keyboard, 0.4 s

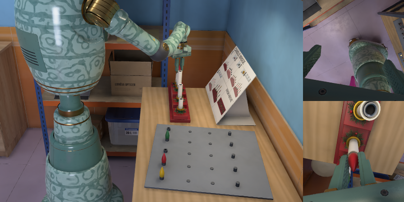R 158 675 1660, 0 100 0, -90 0 -43, 18. L -298 578 1891, 0 100 0, 73 0 -69, 110. Base. Camera 849, 1 47 88, 100 -1 0

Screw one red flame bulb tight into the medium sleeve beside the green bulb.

R> a1 w1 e46 x6
